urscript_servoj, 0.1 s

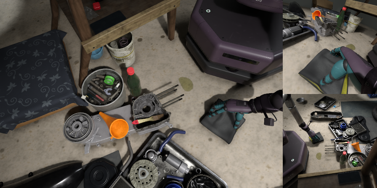R joints -38 90 -11 88 116 -39 23, 463 33 31, 38 -14 -92, -10 -99 11, 96, tips 15 -13 123, 21 105 124, 4 106 125, -12 106 122, -28 105 102. Torso joints 130. Camera 801 -151 840, -37 -24 -90, -39 92 -9
servoj([-0.6711, 1.5647, -0.1839, 1.5441, 2.0189, -0.6857, 0.3979])
rq_move(0)
set_thumb([0.015, -0.013, 0.123])
set_index([0.021, 0.105, 0.124])
set_middle([0.004, 0.106, 0.125])
set_ring([-0.012, 0.106, 0.122])
set_little([-0.028, 0.105, 0.102])
set_torso([0.130])

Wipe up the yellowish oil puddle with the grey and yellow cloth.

servoj([-0.6698, 1.5698, -0.1826, 1.5383, 2.0192, -0.6870, 0.3974])
set_thumb([0.015, -0.012, 0.123])
set_index([0.021, 0.106, 0.125])
set_middle([0.004, 0.107, 0.125])
set_ring([-0.013, 0.107, 0.122])
set_little([-0.028, 0.104, 0.102])
